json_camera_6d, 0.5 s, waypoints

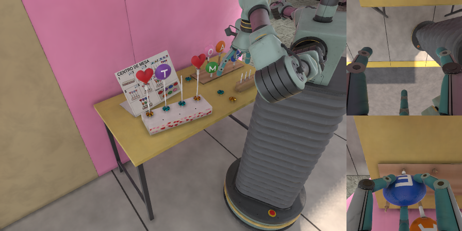R 486 -464 1799, 4 75 66, -100 8 -4, 49, tips 0 -30 147, 28 16 146, -30 17 147. L 247 -160 833, 4 75 66, 44 -60 66, 142, tips 0 82 147, 71 -41 147, -71 -41 147. Base. Camera 988, -4 -75 -66
{"right": {"position": [0.486, -0.464, 1.799], "rotation": [0.083, 0.660, -0.747, -0.996, 0.085, -0.036], "gripper": 0.049, "thumb": [0.000, -0.030, 0.147], "index": [0.028, 0.016, 0.146], "middle": [-0.030, 0.017, 0.147]}, "left": {"position": [0.247, -0.160, 0.833], "rotation": [-0.895, -0.265, 0.359, 0.445, -0.601, 0.664], "gripper": 0.142, "thumb": [0.000, 0.082, 0.147], "index": [0.071, -0.041, 0.147], "middle": [-0.071, -0.041, 0.147]}, "base": [0.000, 0.000, 0.000]}

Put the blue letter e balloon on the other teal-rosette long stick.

{"right": {"position": [0.484, -0.504, 1.762], "rotation": [0.083, 0.659, -0.747, -0.996, 0.084, -0.036], "gripper": 0.034, "thumb": [0.000, -0.027, 0.146], "index": [0.024, 0.015, 0.146], "middle": [-0.025, 0.014, 0.145]}, "left": {"position": [0.247, -0.160, 0.833], "rotation": [-0.895, -0.265, 0.359, 0.445, -0.602, 0.663], "gripper": 0.142, "thumb": [0.000, 0.082, 0.147], "index": [0.071, -0.041, 0.147], "middle": [-0.071, -0.041, 0.147]}, "base": [0.000, 0.000, 0.000]}
